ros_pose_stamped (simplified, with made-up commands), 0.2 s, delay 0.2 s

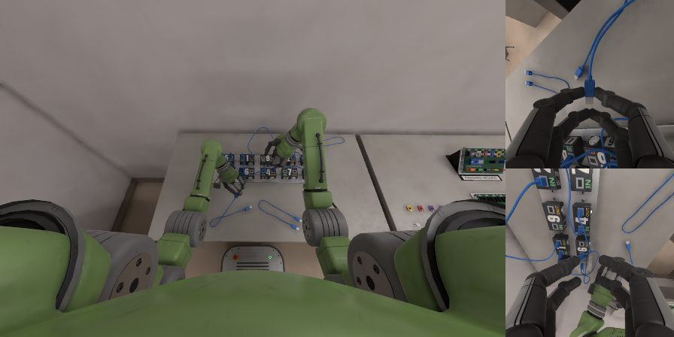R 493 -79 233, 5 40 -92, -100 -5 -8, 27, tips 18 -21 147, 18 21 147, -18 21 147, -18 -22 147. L 412 68 78, -33 -37 -87, 36 80 -48, 8, tips 19 11 145, 18 -13 145, -18 -5 145, -18 4 145. Base. Head 0 60. Camera 101 -1 842, 49 0 -87, 0 -100 0
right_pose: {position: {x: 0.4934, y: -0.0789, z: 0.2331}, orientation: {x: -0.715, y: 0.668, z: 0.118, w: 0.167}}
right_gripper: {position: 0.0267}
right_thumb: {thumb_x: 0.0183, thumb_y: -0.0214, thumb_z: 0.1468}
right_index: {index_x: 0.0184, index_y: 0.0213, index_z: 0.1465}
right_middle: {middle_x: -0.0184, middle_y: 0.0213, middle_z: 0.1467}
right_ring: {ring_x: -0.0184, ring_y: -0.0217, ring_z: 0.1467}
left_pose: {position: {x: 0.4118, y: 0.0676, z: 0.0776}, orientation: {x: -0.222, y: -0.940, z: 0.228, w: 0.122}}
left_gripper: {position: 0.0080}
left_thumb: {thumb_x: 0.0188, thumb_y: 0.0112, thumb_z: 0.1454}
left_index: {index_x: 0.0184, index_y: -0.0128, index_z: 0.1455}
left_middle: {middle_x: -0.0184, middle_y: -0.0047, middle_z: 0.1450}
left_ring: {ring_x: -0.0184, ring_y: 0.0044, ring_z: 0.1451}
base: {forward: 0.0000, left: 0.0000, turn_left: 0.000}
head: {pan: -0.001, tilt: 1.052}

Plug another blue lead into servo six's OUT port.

right_pose: {position: {x: 0.4338, y: -0.0017, z: 0.1927}, orientation: {x: -0.787, y: 0.569, z: 0.033, w: 0.238}}
right_gripper: {position: 0.0268}
right_thumb: {thumb_x: 0.0183, thumb_y: -0.0220, thumb_z: 0.1466}
right_index: {index_x: 0.0184, index_y: 0.0218, index_z: 0.1470}
right_middle: {middle_x: -0.0184, middle_y: 0.0216, middle_z: 0.1468}
right_ring: {ring_x: -0.0184, ring_y: -0.0220, ring_z: 0.1468}
left_pose: {position: {x: 0.4080, y: 0.0914, z: 0.0806}, orientation: {x: -0.063, y: -0.943, z: 0.256, w: 0.202}}
left_gripper: {position: 0.0000}
left_thumb: {thumb_x: 0.0187, thumb_y: -0.0180, thumb_z: 0.1275}
left_index: {index_x: 0.0184, index_y: 0.0284, index_z: 0.1173}
left_middle: {middle_x: -0.0184, middle_y: 0.0327, middle_z: 0.1156}
left_ring: {ring_x: -0.0184, ring_y: -0.0326, ring_z: 0.1160}
head: {pan: -0.003, tilt: 1.053}
